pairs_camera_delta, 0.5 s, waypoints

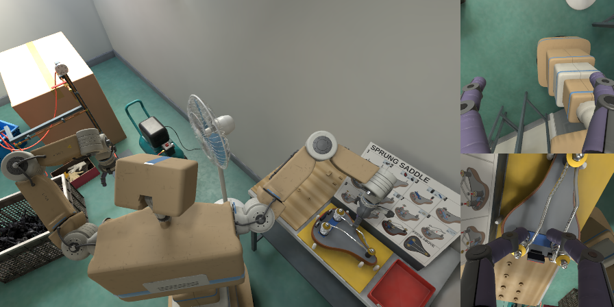R 494 259 1072, 7 63 77, -58 66 -49, 22, tips 0 -20 146, 0 19 147. L -456 118 1159, 6 63 77, 99 -14 3, 126, tips 0 75 146, 0 -74 147. Base. Camera 1203, -7 -63 -77

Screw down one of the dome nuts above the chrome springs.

R: position x=-16 y=-27 z=+16 rotation rx=-4.0 ry=-36.5 rz=-44.0 thumb thumb_x=+0 thumb_y=+0 thumb_z=+0 index index_x=+0 index_y=+0 index_z=+0 | L: position x=+0 y=+0 z=+0 rotation rx=+0.0 ry=+0.1 rz=-0.1 | base forward=+0 left=+0 turn_left=+0.0
